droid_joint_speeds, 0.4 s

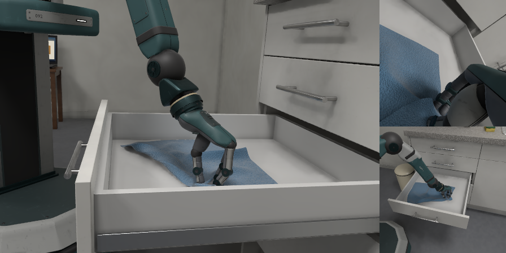R joints 4 73 83 -15 -11, 692 -31 489, 4 -12 -99, 100 9 3, 10, tips 15 24 124, 21 48 125, 4 49 125. Torso joints 456. Camera 972 -556 738, -53 82 -23, 83 55 5

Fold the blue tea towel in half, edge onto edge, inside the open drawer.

[0.00, 0.00, 0.00, 0.00, 0.00, 1.00, 0.002, 0.018, -0.003, -0.002, -0.013, -0.005, 0.002, -0.011, -0.002, 0.000]
